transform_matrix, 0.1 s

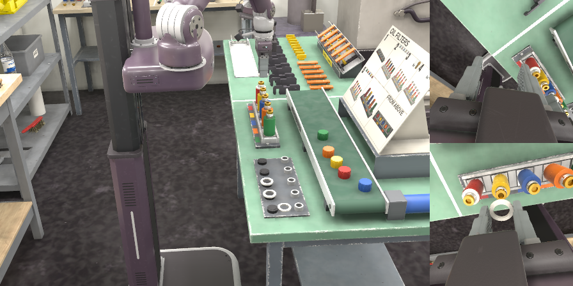R 335 192 1042, -1 -1 -100, -1 -100 1, 36. L 321 409 1111, 1 1 -100, 64 -77 0, 57. Base. Camera 112 -1519 1683, 2 88 -47, 100 -4 -4
right matrix: 1.000 -0.010 -0.006 0.335 -0.010 -1.000 -0.010 0.192 -0.006 0.010 -1.000 1.042; gripper: 0.036
left matrix: 0.768 0.640 0.005 0.321 0.640 -0.768 0.007 0.409 0.009 -0.002 -1.000 1.111; gripper: 0.057
base: 0.000 0.000 0.000

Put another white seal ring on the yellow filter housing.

right matrix: 1.000 -0.010 -0.006 0.335 -0.010 -1.000 -0.010 0.193 -0.006 0.010 -1.000 1.026; gripper: 0.026
left matrix: 0.768 0.640 0.005 0.321 0.640 -0.768 0.007 0.410 0.009 -0.002 -1.000 1.111
